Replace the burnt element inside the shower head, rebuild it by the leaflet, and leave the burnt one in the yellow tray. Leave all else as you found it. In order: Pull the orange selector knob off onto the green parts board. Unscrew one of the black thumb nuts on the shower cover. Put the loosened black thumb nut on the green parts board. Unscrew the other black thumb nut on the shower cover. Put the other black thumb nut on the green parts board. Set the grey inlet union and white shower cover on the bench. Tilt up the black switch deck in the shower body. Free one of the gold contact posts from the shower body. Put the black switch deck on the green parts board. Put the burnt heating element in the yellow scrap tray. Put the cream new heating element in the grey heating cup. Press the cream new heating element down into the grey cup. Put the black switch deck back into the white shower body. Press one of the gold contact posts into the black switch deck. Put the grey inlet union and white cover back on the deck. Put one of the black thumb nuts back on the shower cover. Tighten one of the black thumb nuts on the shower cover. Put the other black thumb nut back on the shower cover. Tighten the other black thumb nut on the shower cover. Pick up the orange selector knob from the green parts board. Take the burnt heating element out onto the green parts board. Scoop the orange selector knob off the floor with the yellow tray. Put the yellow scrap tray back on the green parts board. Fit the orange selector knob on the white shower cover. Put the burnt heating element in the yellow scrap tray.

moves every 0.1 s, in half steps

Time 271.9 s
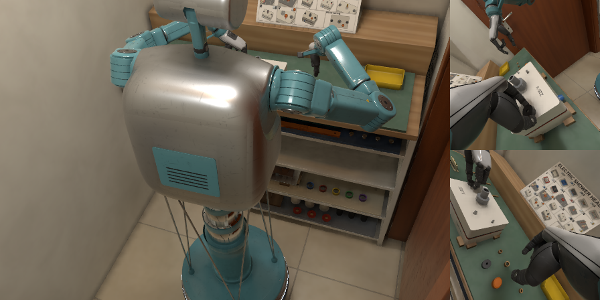C548 R557753566500600500498500600024t515519624i516575626m506544574e586727479 L487765600500600500403500524011t515472624i515435626m507456570e407715567

Lm500500497
hold
Lm500500497
L500500500
Lm500500497
hold
Lm500499497
hold
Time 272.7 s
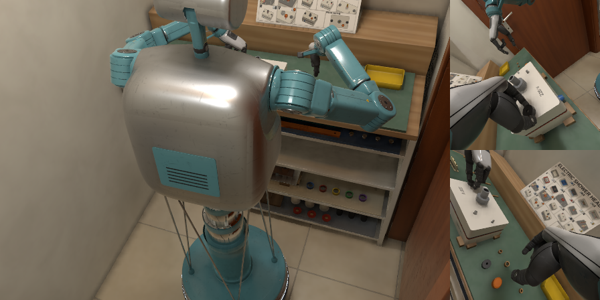C548 R557753566500600500498500600024t515519624i516575626m506544574e586727479 L487765600500600500403500524012t515472624i515435626m507456564e407715567

hold
hold
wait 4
L500500500500488500500
L498500501500462500500
L498500501500442500500
